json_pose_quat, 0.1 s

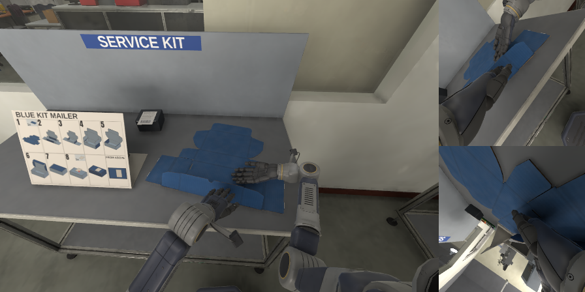R 548 -114 959, 26 87 43, 18 39 -90, 27, tips 55 104 74, 27 142 99, 4 151 106, -18 145 97, -40 121 88. L 352 -12 884, -2 1 -100, -87 48 2, 31, tips 55 -104 74, 27 -143 97, 3 -155 99, -18 -145 97, -40 -123 86. Base. Camera 110 -4 1475, 71 -3 -70, -5 -100 0
{"right": {"position": [0.548, -0.114, 0.959], "rotation": [0.832, -0.532, 0.060, -0.146], "gripper": 0.027, "thumb": [0.055, 0.104, 0.074], "index": [0.027, 0.142, 0.099], "middle": [0.004, 0.151, 0.106], "ring": [-0.018, 0.145, 0.097], "little": [-0.040, 0.121, 0.088]}, "left": {"position": [0.352, -0.012, 0.884], "rotation": [0.004, 0.507, -0.862, -0.010], "gripper": 0.031, "thumb": [0.055, -0.104, 0.074], "index": [0.027, -0.143, 0.097], "middle": [0.003, -0.155, 0.099], "ring": [-0.018, -0.145, 0.097], "little": [-0.040, -0.123, 0.086]}, "base": [0.000, 0.000, 0.000]}

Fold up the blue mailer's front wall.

{"right": {"position": [0.547, -0.113, 0.948], "rotation": [0.825, -0.543, 0.062, -0.144], "gripper": 0.036, "index": [0.027, 0.144, 0.096], "middle": [0.005, 0.169, 0.075], "ring": [-0.018, 0.145, 0.096], "little": [-0.040, 0.123, 0.085]}, "left": {"position": [0.337, -0.007, 0.888], "rotation": [0.006, 0.507, -0.862, -0.006], "gripper": 0.030, "middle": [0.003, -0.154, 0.100]}}
